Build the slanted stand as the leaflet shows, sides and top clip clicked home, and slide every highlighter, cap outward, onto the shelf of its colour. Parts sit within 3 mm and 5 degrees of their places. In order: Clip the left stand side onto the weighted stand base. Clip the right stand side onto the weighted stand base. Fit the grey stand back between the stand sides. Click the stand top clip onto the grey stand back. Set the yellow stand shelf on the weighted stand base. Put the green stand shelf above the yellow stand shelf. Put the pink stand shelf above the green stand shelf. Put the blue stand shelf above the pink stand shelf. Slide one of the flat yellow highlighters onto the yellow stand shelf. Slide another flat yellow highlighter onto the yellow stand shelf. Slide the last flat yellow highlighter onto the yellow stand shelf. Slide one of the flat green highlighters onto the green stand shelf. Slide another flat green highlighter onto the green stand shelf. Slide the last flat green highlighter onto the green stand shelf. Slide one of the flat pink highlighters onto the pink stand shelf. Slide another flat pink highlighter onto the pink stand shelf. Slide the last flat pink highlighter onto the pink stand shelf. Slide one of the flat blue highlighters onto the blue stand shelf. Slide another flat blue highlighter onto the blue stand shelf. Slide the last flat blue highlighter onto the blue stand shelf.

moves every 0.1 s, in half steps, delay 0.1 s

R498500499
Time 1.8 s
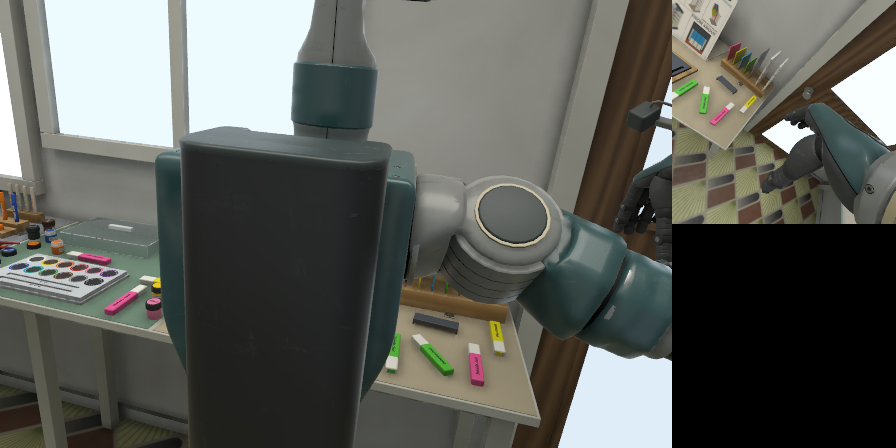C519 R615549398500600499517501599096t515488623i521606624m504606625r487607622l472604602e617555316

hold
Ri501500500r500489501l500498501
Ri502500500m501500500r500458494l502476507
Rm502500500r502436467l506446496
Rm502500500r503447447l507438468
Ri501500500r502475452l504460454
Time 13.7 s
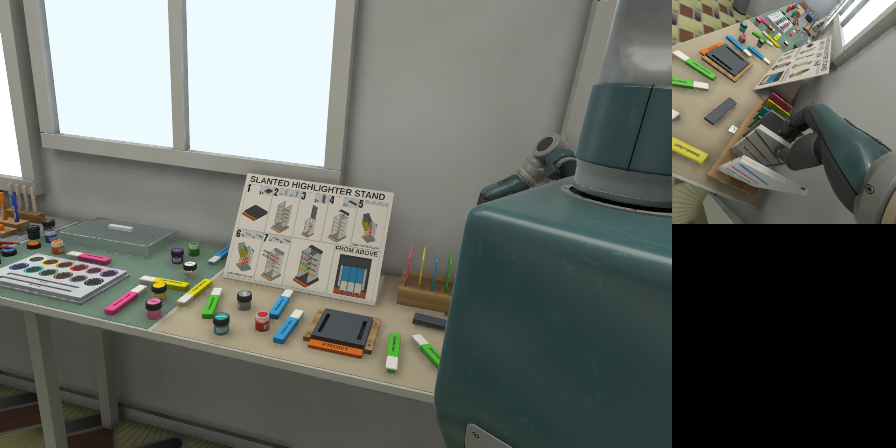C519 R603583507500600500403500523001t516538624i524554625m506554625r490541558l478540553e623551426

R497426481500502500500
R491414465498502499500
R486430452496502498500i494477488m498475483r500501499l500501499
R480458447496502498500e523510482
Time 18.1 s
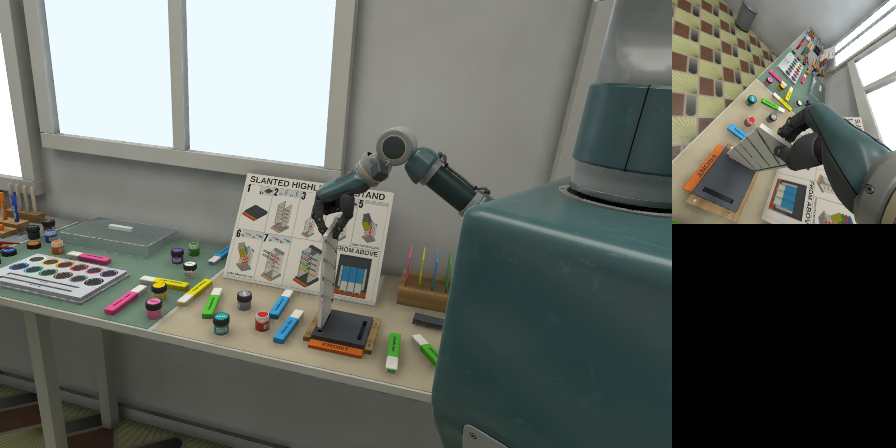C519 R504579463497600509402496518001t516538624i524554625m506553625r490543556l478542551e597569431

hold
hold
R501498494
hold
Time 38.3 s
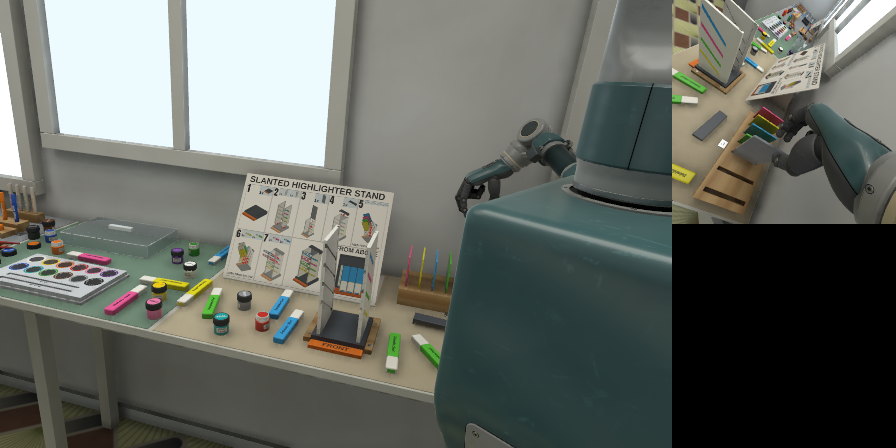C519 R592575509500600500403500524024t515527625i524566625m506566625r490540566l478539560e622546427

hold
R499498493
hold
hold
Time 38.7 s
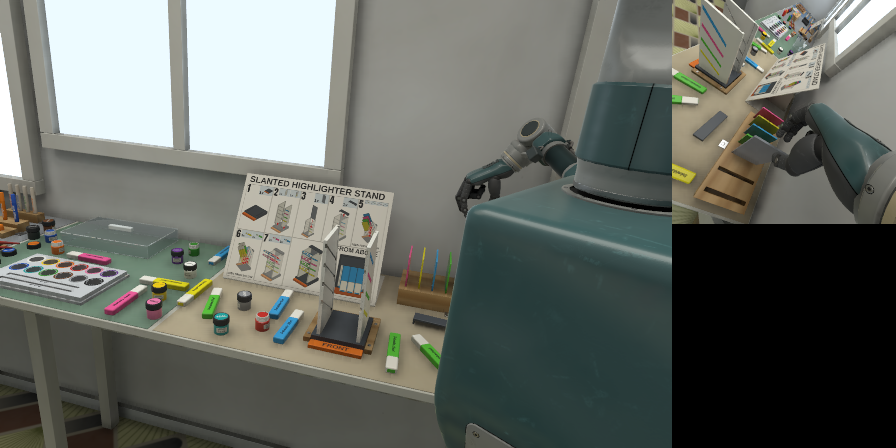C519 R592575509500600500403500524024t515527625i524566625m506566625r490540566l478539560e622546427

R497516497498500499500
R496532498
R496538498
R499534497
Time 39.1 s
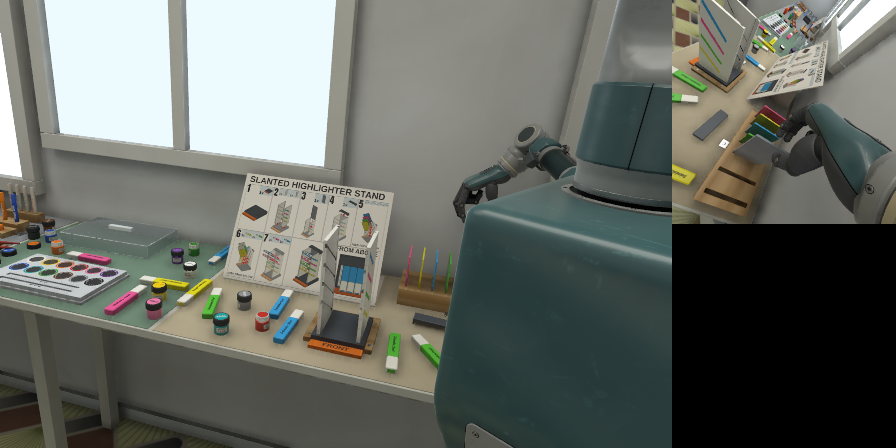C519 R592581509500600499403501524024t515527625i524566625m506566625r490540566l478539560e621547427

R500530496
R500526496
R499514493
hold
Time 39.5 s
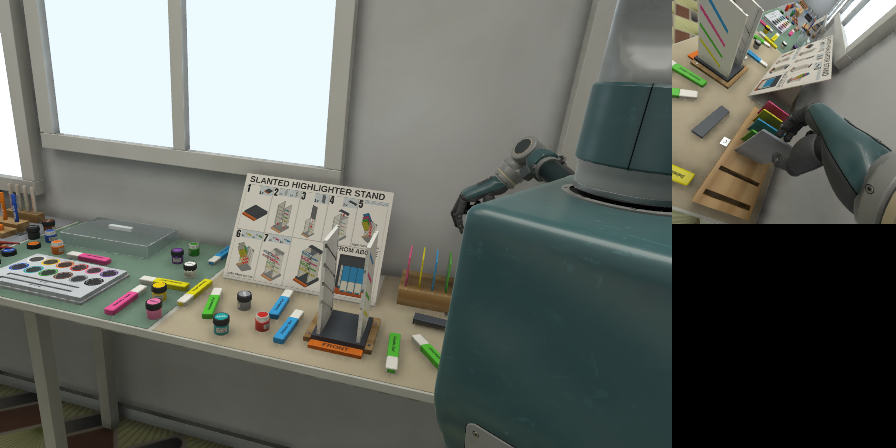C519 R592586509500600499403500524024t515527625i524566625m506566625r490540566l478539560e621549427

R501498494
Rt500503500i500497500m500497500
Rt500506500i500495500m500495500
Ri500495500m500495500
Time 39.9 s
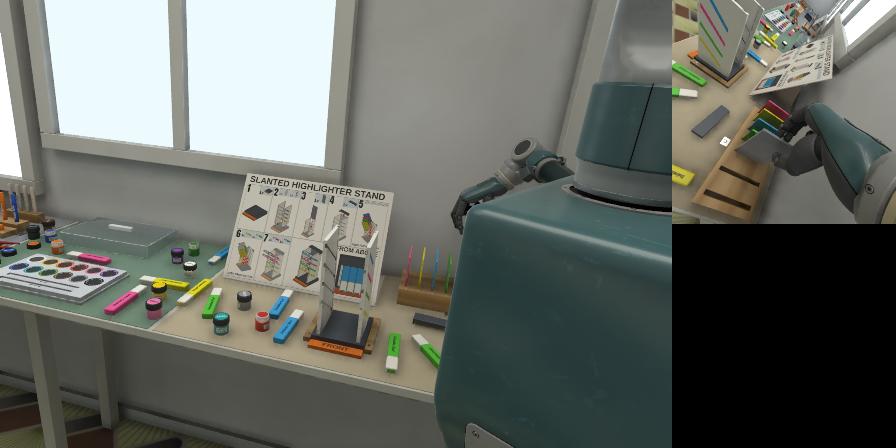C519 R592586509500600499403500524020t515529625i524564625m506564625r490540566l478539560e622549427

Rt500505500i500495500m500495500
Rt500505500i500495500m500495500
Rt500505500i500495500m500495500
Rt500505500i500495500m500495500
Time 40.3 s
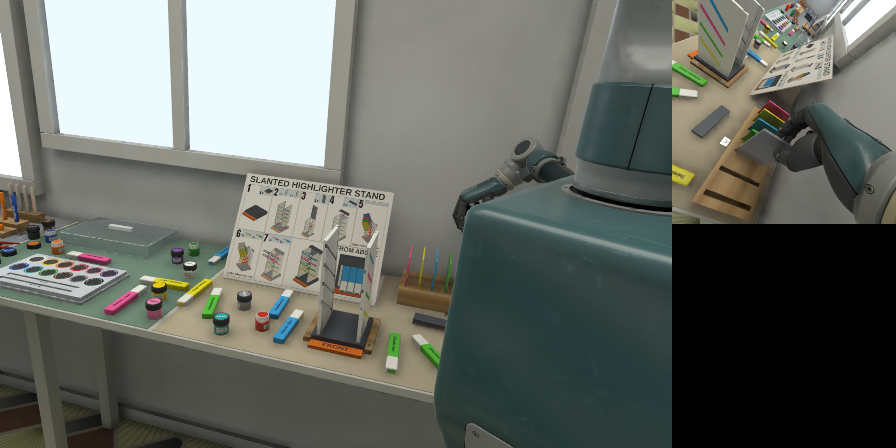C519 R592586509500600499403500524007t515536625i524558626m506558625r490540566l478539560e622549427

Rt500505500i500494500m500495500
Rt500505500i500494500m500495500
Rt501509497i499496498m500496498
Rt503528487i497488494m499488493r500500497l501501498
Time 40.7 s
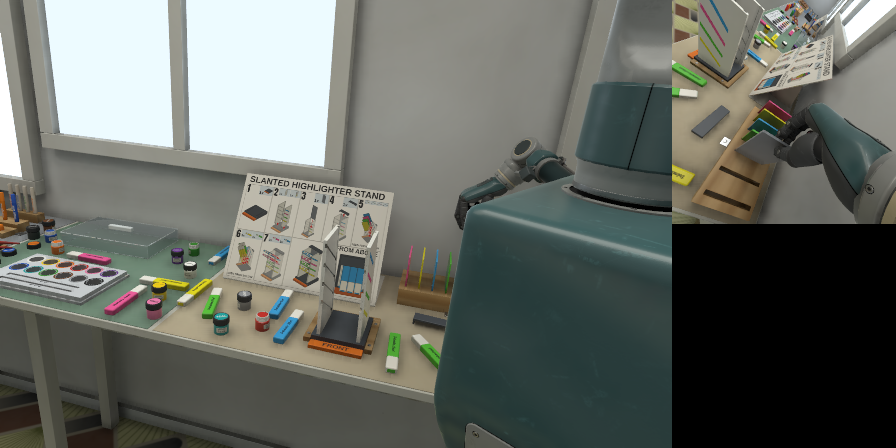C519 R592586509500600499403500524001t515538625i524554626m506554626r490540566l478539560e622549427

Rt507543472i494480488m498481486
Rt508546468i494476487m498478485r500500497l501501497
Ri493475487m497477485r500500497l501500497
Rr500500497
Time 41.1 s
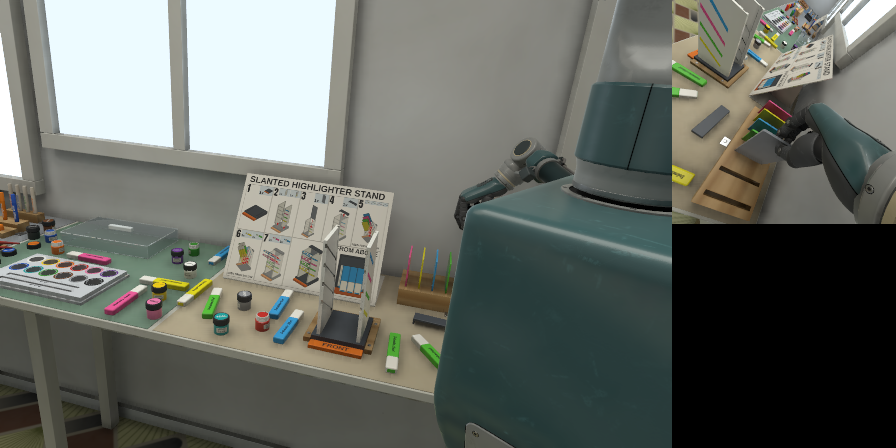C519 R592587509500600499403500524000t515541624i524554625m506554625r490540563l479540556e622549427

Ri494475486r500500497l500500498
Rr500500497l500500498
R501492494
R501466494i494475486r500501497l500501498
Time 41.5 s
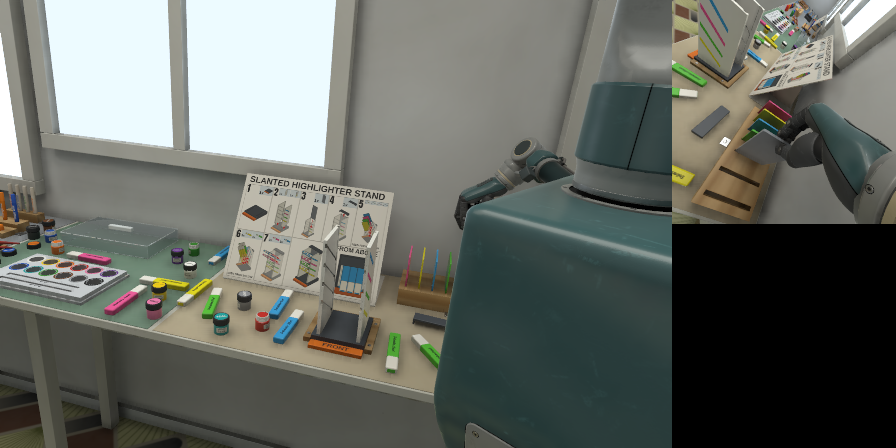C519 R592586509500600499403500524000t515541624i523553625m507554625r490540559l479540554e622549427

R499438493
R498416486501504498500
R495406478499512497500r500501499l500501498
R482398461497524497500e533466484
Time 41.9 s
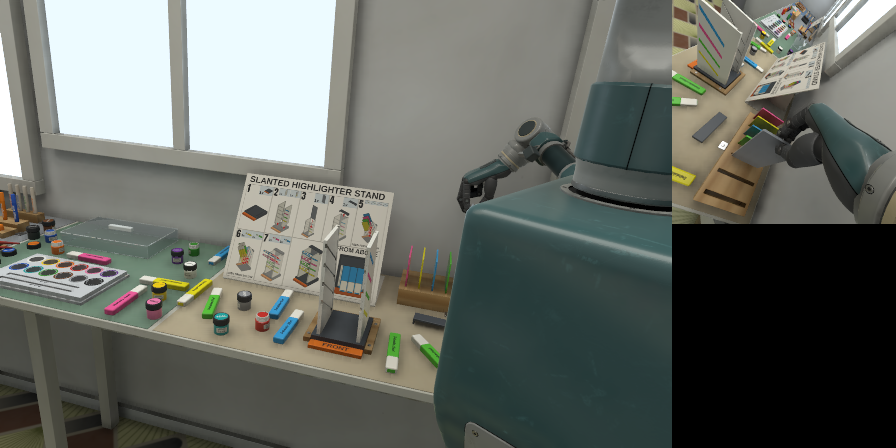C519 R591570508501600499404501527000t515541624i524553625m507554625r490541557l478541552e622545427

R461394450495532496500e538464478
R439402446495538496500r500501499e517478490
R419410455495544496500e487496510
R406422465496548498500e460510526
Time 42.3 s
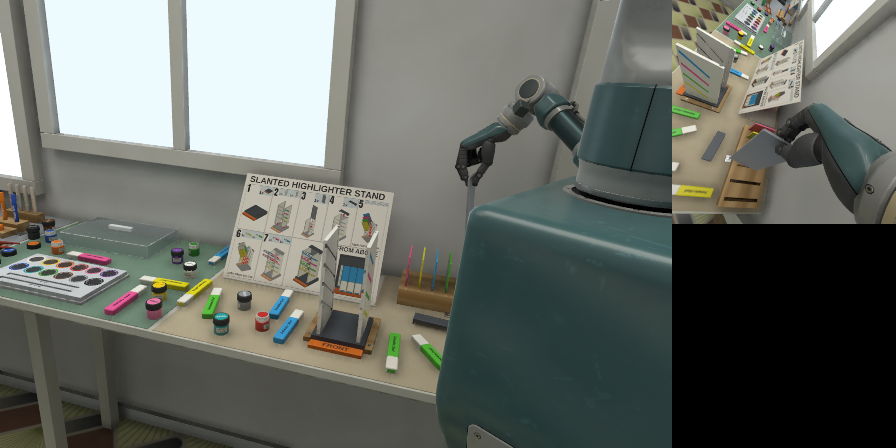C519 R582551499504600496413505549000t515541624i524553625m507554625r490542556l478542551e628539424

R399428472498550499500
R393434474498552499500
R390438473500552500500
R388444472504554500500
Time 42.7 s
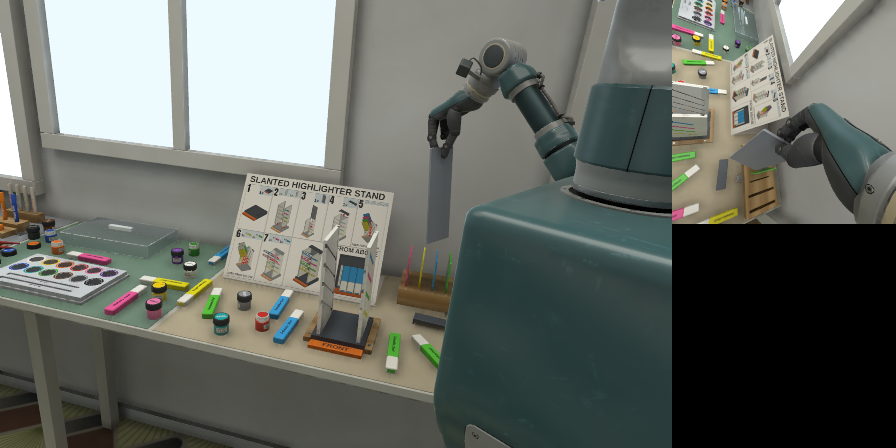C519 R556534493503600495441506580000t515541624i524553625m507554625r490542556l478542551e610541434

R387450469505558498500e408478529
R386456462505560498500
R389464455508560497500
R405476453508552497500
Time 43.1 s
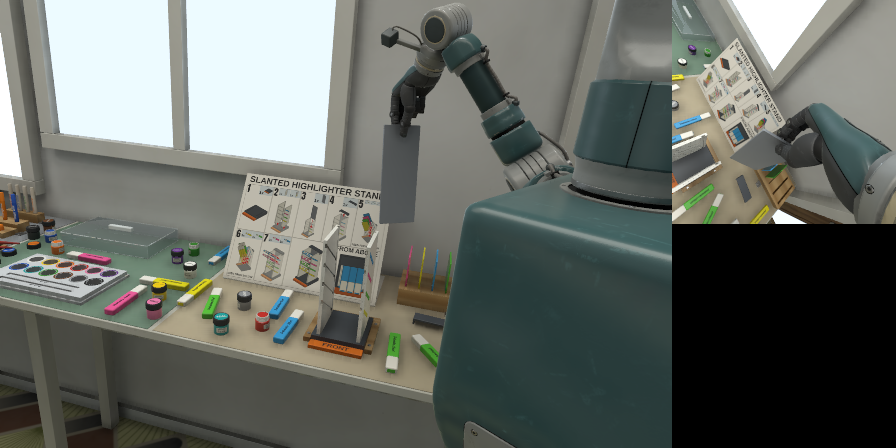C519 R534526487503600498475503597000t515541624i524553625m507554625r490542556l478542551e594536439

R426484456508544497500e490406493
R444494459505540498500e495402487
R458508462503538497500e487422485
R468516468503530497500e486442487
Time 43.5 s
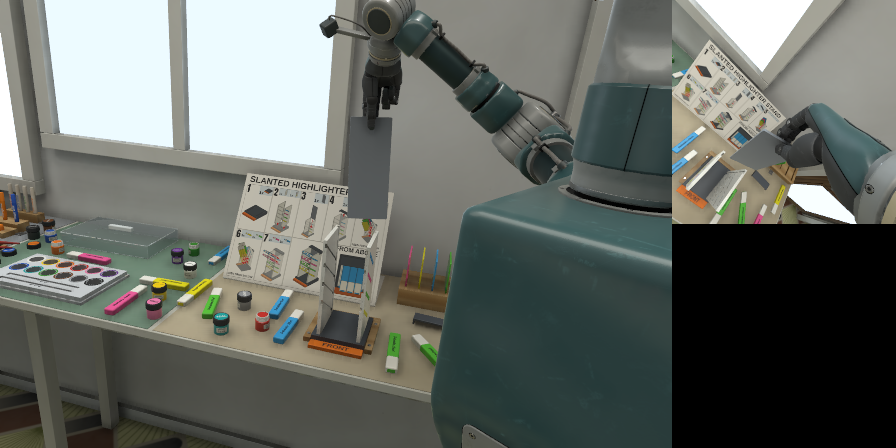C519 R518524477506600503511497599000t515541624i524553625m507554625r490542556l478542551e585515437

R482514481503518499500e494472493
R495504491e499490497
R500500496
hold
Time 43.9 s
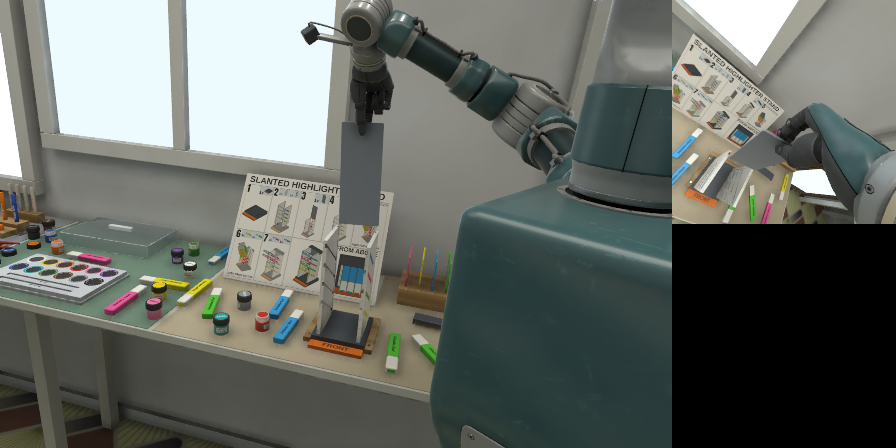C519 R516526475507600504519495598000t515541624i524553625m507554625r490542556l478542551e584511436

hold
hold
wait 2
R501500498
hold
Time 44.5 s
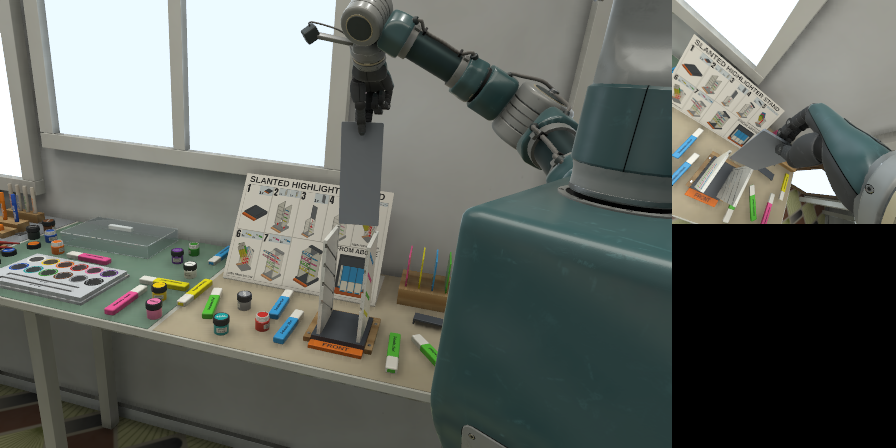C519 R516526475507600503519495598000t515541624i524553625m507554625r490542556l478542551e584511436

hold
hold
R500500496503504499500
R499504497504508500500
R497506497504508500500e498494499
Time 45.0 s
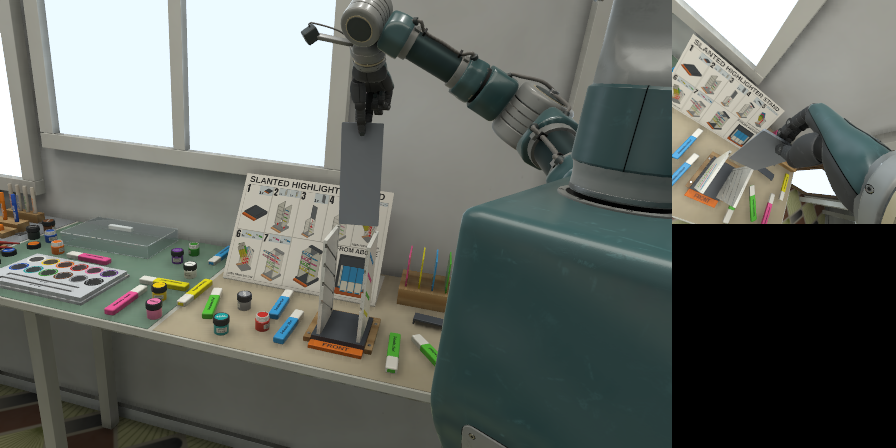C519 R516526475507600504521494598000t515541624i524553625m507554625r490542556l478542551e583511436

R497506497503506499500
R500502496503504499500
R500502496503504499500
hold
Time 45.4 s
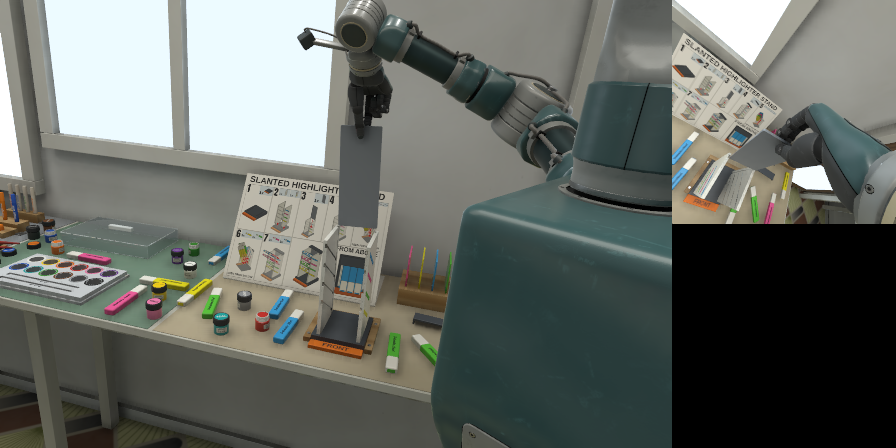C519 R515528476508599506524492597000t515541624i524553625m507554625r490542556l478542551e583510436

hold
hold
Re503492497
hold
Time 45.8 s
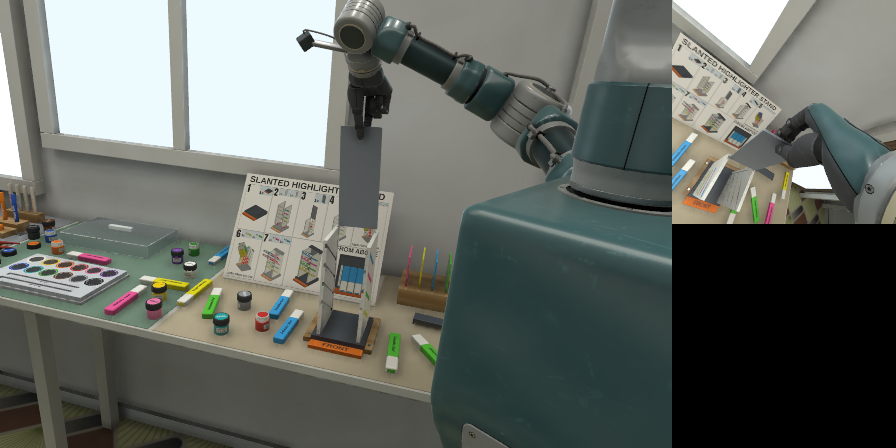C519 R515528476508599507525492596000t515541624i524553625m507554625r490542556l478542551e583511436

R500502496e506492496
R499506497e506492496
R496504498e503492497
R495502498t508544470m497476484r499501499e499492497
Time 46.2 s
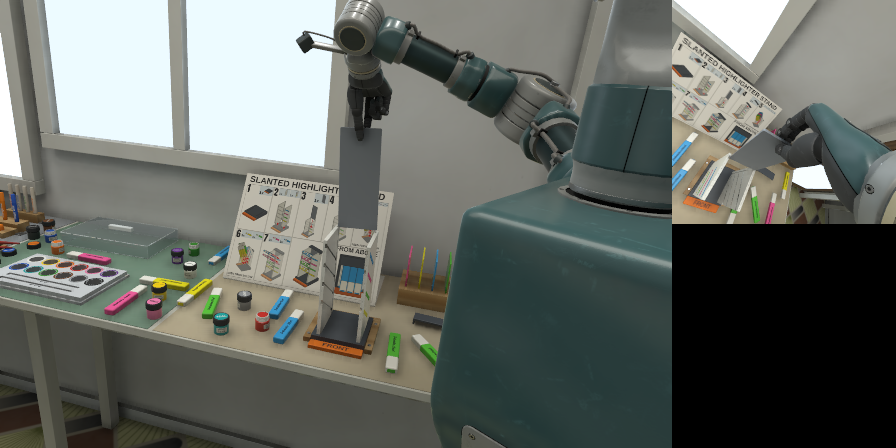C519 R515529476508599507525492596000t515541624i524553625m507554625r490542556l478542551e584508435

R495504496e501494498
R502506496e507498499
R511510496502500505500e521500498
R517512492503500508500e534504498
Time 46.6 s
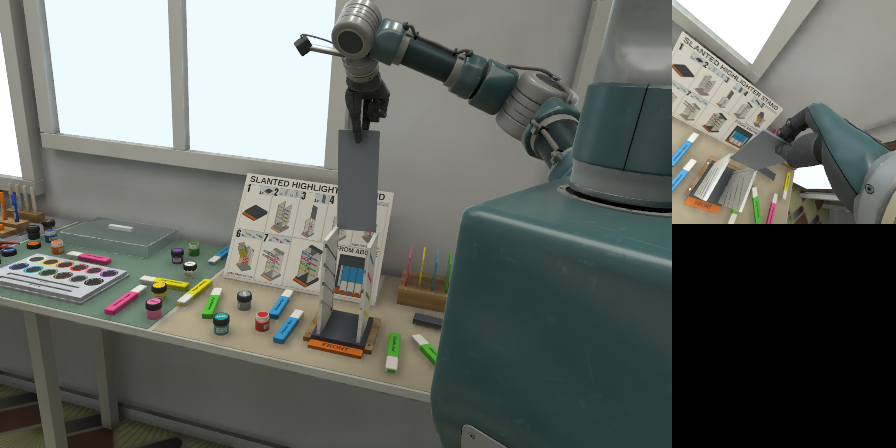C519 R515530476508599507525491596000t515541624i524553625m507554625r490543556l478542551e586507435

R517514490503500508500e533508499
R512514492501500507500e527506499
R506508496
R502500496
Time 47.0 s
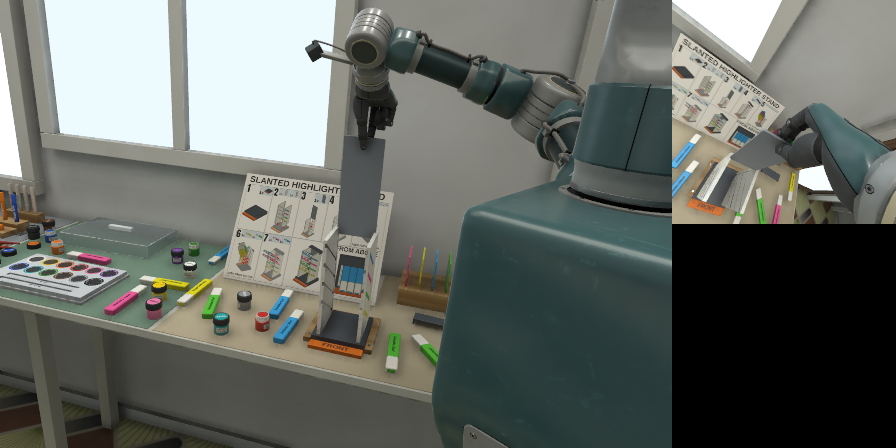C519 R518534475502600508526492596000t515541624i524553625m507554625r490543556l478542551e591507434

hold
hold
R500530496
R501562498
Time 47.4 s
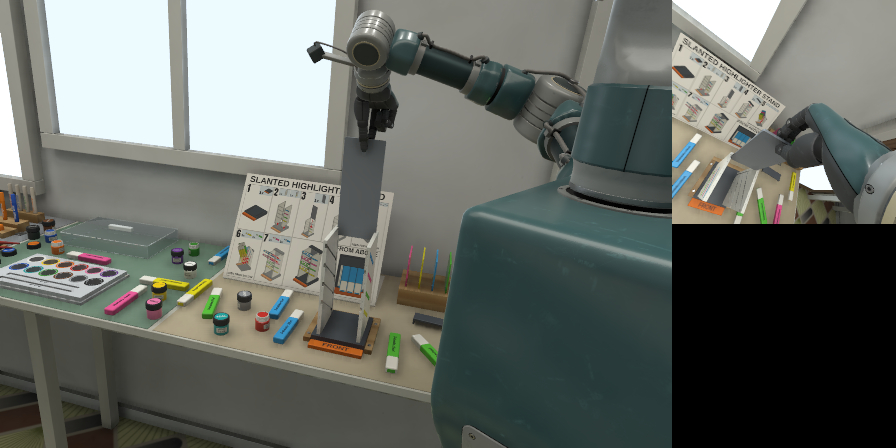C519 R518536475502600508526492596000t515541624i524553625m507554625r490543556l478542551e591509435

R502586501
R501594498e515532507
R502598496
R501596498
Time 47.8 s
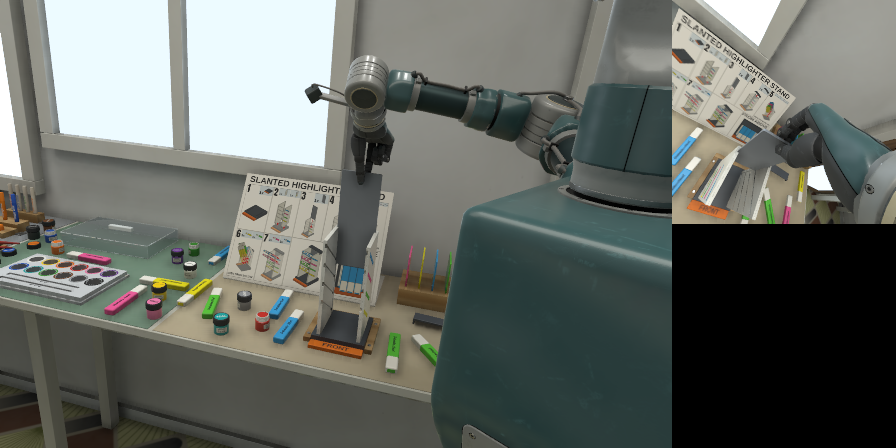C519 R518556475502600508525492596000t515541624i524553625m507554625r490543556l478542551e594516436

R501594498
R501588498
R500572500e503522503
R500554500e497514503
